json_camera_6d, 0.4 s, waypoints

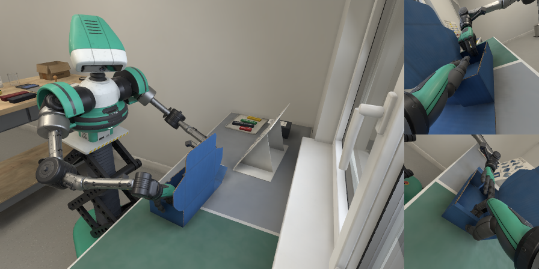R -136 273 939, 4 87 48, 49 -44 76, 6, tips 16 34 123, 22 55 122, 5 55 122, -10 44 56, -22 41 51. L -52 229 1115, -34 94 0, 10 3 99, 27, tips 49 -106 74, 26 -141 100, 4 -154 102, -17 -145 97, -40 -123 85. Base. Camera 710, 3 -90 -44
{"right": {"position": [-0.136, 0.273, 0.939], "rotation": [-0.873, -0.203, 0.443, 0.486, -0.440, 0.756], "gripper": 0.006, "thumb": [0.016, 0.034, 0.123], "index": [0.022, 0.055, 0.122], "middle": [0.005, 0.055, 0.122], "ring": [-0.010, 0.044, 0.056], "little": [-0.022, 0.041, 0.051]}, "left": {"position": [-0.052, 0.229, 1.115], "rotation": [-0.935, -0.340, 0.106, 0.101, 0.033, 0.994], "gripper": 0.027, "thumb": [0.049, -0.106, 0.074], "index": [0.026, -0.141, 0.100], "middle": [0.004, -0.154, 0.102], "ring": [-0.017, -0.145, 0.097], "little": [-0.040, -0.123, 0.085]}, "base": [0.000, 0.000, 0.000]}

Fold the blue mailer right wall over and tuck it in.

{"right": {"position": [-0.140, 0.297, 0.950], "rotation": [-0.864, -0.242, 0.441, 0.502, -0.365, 0.784], "gripper": 0.000, "thumb": [0.019, 0.060, 0.112], "index": [0.021, 0.051, 0.120], "middle": [0.005, 0.051, 0.120], "ring": [-0.010, 0.043, 0.055], "little": [-0.022, 0.042, 0.051]}, "left": {"position": [-0.053, 0.236, 1.117], "rotation": [-0.930, -0.351, 0.107, 0.102, 0.032, 0.994], "gripper": 0.027, "thumb": [0.050, -0.106, 0.074], "index": [0.027, -0.143, 0.097], "middle": [0.004, -0.153, 0.102], "ring": [-0.017, -0.145, 0.097], "little": [-0.040, -0.123, 0.084]}, "base": [0.000, 0.000, 0.000]}
